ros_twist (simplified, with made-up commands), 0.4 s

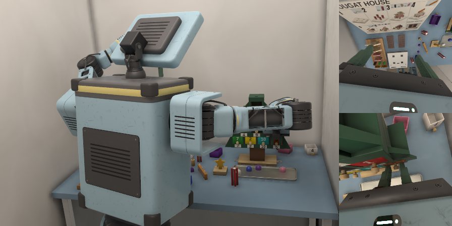R 616 -285 121, 52 17 -84, 30 -95 0, 22. L 479 296 416, 0 0 -100, 0 -100 0, 110. Base. Camera -937 -794 765, 78 55 -28, 55 -83 -8

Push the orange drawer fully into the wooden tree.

right_twist: {linear: {x: -0.011, y: -0.003, z: 0.000}, angular: {x: 0.00, y: 0.00, z: 0.00}}
right_gripper: {position: 0.022}
left_twist: {linear: {x: 0.000, y: 0.000, z: 0.000}, angular: {x: 0.00, y: 0.00, z: 0.00}}
left_gripper: {position: 0.110}
cmd_vel: {linear: {x: 0.000, y: 0.000}, angular: {z: 0.000}}
